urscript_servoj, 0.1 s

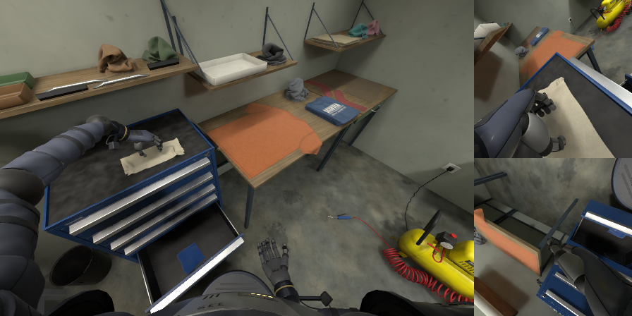R joints -1 44 -88 116 -73 -73 -80, 290 -125 920, 93 21 29, 29 0 -96, 0, tips 64 96 80, 24 80 104, 4 85 111, -13 77 104, -32 99 105. L joints 69 49 -77 48 -64 60 107, 644 403 994, 5 3 -100, -54 84 0, 52, tips 15 -13 124, 21 -80 125, 4 -80 125, -13 -81 121, -28 -83 109. Torso joints 829. Base. Head 0 49. Camera 128 0 1538, 66 0 -75, 0 -100 0
servoj([-0.0095, 0.7681, -1.5434, 2.0258, -1.2732, -1.2796, -1.4001]) # right
rq_move(255) # right
set_thumb([0.064, 0.096, 0.080]) # right
set_index([0.024, 0.080, 0.104]) # right
set_middle([0.004, 0.085, 0.111]) # right
set_ring([-0.013, 0.077, 0.104]) # right
set_little([-0.032, 0.099, 0.105]) # right
servoj([1.2100, 0.8614, -1.3443, 0.8442, -1.1126, 1.0484, 1.8748]) # left
rq_move(117) # left
set_thumb([0.015, -0.013, 0.124]) # left
set_index([0.021, -0.080, 0.125]) # left
set_middle([0.004, -0.080, 0.125]) # left
set_ring([-0.013, -0.081, 0.121]) # left
set_little([-0.028, -0.083, 0.109]) # left
set_torso([0.829])
set_base([0.000, 0.000, 0.0000])
set_head([0.0010, 0.8488])

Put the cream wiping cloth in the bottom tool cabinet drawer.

set_thumb([0.065, 0.096, 0.080]) # right
set_index([0.024, 0.081, 0.103]) # right
servoj([1.1933, 0.8536, -1.3427, 0.8279, -1.1071, 1.0443, 1.8600]) # left
set_little([-0.027, -0.082, 0.109]) # left
set_base([0.000, 0.000, 0.0001])
set_head([0.0010, 0.8477])
